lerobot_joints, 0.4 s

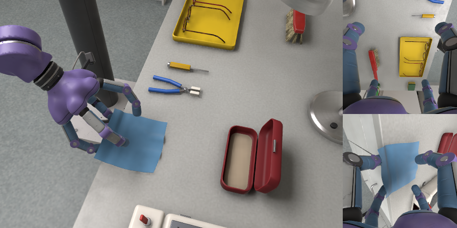R joints 0 56 103 81 -66 54, 631 -469 34, 61 20 -76, 73 -50 46, 100, tips 0 -60 179, 60 0 179, 0 60 179, -60 0 179. L joints 92 -23 19 125 142 -147, 736 -40 298, 0 0 -100, -42 -91 0, 195, tips 0 110 179, 110 0 179, 0 -110 179, -110 0 179. Camera 952 -718 622, -33 49 -81, 83 55 0
{"right_j1.pos": -0.4, "right_j2.pos": 56.3, "right_j3.pos": 102.5, "right_j4.pos": 81.1, "right_j5.pos": -66.4, "right_j6.pos": 53.7, "right_grip.pos": 51, "right_thumb_x.pos": 0.0, "right_thumb_y.pos": -59.7, "right_thumb_z.pos": 178.9, "right_index_x.pos": 60.3, "right_index_y.pos": -0.3, "right_index_z.pos": 178.5, "right_middle_x.pos": 0.4, "right_middle_y.pos": 59.6, "right_middle_z.pos": 178.7, "right_ring_x.pos": -60.3, "right_ring_y.pos": 0.1, "right_ring_z.pos": 178.7, "left_j1.pos": 91.5, "left_j2.pos": -23.1, "left_j3.pos": 18.7, "left_j4.pos": 124.9, "left_j5.pos": 142.3, "left_j6.pos": -147.2, "left_grip.pos": 100, "left_thumb_x.pos": 0.0, "left_thumb_y.pos": 109.8, "left_thumb_z.pos": 178.8, "left_index_x.pos": 109.9, "left_index_y.pos": 0.0, "left_index_z.pos": 178.8, "left_middle_x.pos": 0.0, "left_middle_y.pos": -109.9, "left_middle_z.pos": 178.8, "left_ring_x.pos": -109.9, "left_ring_y.pos": 0.0, "left_ring_z.pos": 178.8}

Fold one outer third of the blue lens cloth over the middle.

{"right_j1.pos": -1.3, "right_j2.pos": 57.6, "right_j3.pos": 102.8, "right_j4.pos": 81.6, "right_j5.pos": -65.2, "right_j6.pos": 53.6, "right_grip.pos": 42, "right_thumb_x.pos": 0.0, "right_thumb_y.pos": -50.3, "right_thumb_z.pos": 176.9, "right_index_x.pos": 47.0, "right_index_y.pos": -0.3, "right_index_z.pos": 176.5, "right_middle_x.pos": 0.4, "right_middle_y.pos": 46.4, "right_middle_z.pos": 176.7, "right_ring_x.pos": -47.0, "right_ring_y.pos": 0.1, "right_ring_z.pos": 176.7, "left_j1.pos": 91.5, "left_j2.pos": -23.1, "left_j3.pos": 18.7, "left_j4.pos": 125.0, "left_j5.pos": 142.3, "left_j6.pos": -147.2, "left_grip.pos": 100, "left_thumb_x.pos": 0.0, "left_thumb_y.pos": 109.8, "left_thumb_z.pos": 178.8, "left_index_x.pos": 109.9, "left_index_y.pos": 0.0, "left_index_z.pos": 178.8, "left_middle_x.pos": 0.0, "left_middle_y.pos": -109.9, "left_middle_z.pos": 178.8, "left_ring_x.pos": -109.9, "left_ring_y.pos": 0.0, "left_ring_z.pos": 178.8}
